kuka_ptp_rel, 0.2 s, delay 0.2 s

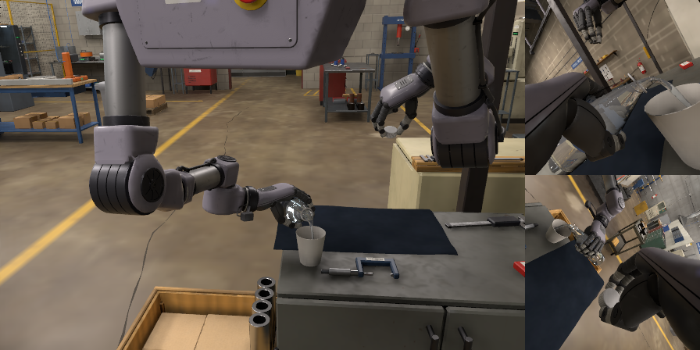R joints 28 11 84 -125 109 71, 504 -135 273, 30 17 -94, -45 89 1, 24, tips 15 28 124, 22 67 125, 5 67 125, -12 43 57, -28 40 52. L joints -22 -6 103 74 -47 -82, 356 40 68, 38 -51 -77, -61 49 -62, 24, tips 17 -27 122, 22 -68 124, 5 -62 123, -13 -71 121, -35 -80 109. Torso joints 798. Base. Camera -510 -259 515, 85 40 -34, 42 -91 -3

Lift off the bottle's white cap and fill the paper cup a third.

R: GRIP(10.3)
R: SET_thumb({thumb_x -0.1, thumb_y -2.4, thumb_z 1.0})
R: SET_index({index_x 0.0, index_y 1.0, index_z 0.0})
R: SET_middle({middle_x 0.0, middle_y 1.0, middle_z 0.0})
R: SET_ring({ring_x -0.1, ring_y 0.0, ring_z 1.1})
L: GRIP(8.6)
